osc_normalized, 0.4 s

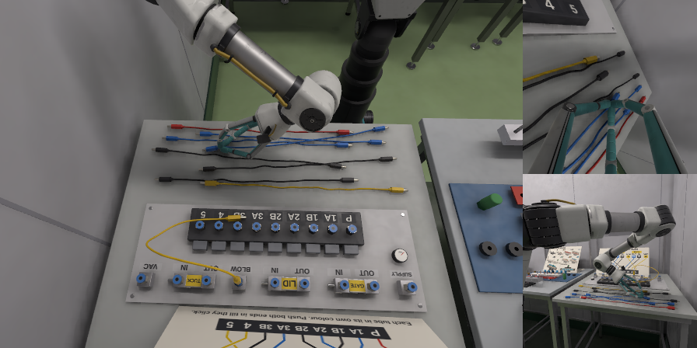R 377 -475 21, 0 -76 -65, -87 -32 38, 0, tips 0 -3 199, 3 4 200, -3 5 200. Base. Camera 762 -381 654, -43 0 -90, 3 100 -1

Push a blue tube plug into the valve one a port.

[-0.003, 0.003, 0.100, 0.000, 0.000, 0.000, 0.93, 0.000, -0.032, 0.019, 0.043, 0.024, 0.025, -0.043, 0.025, 0.025, 0.000, 0.000, 0.000]
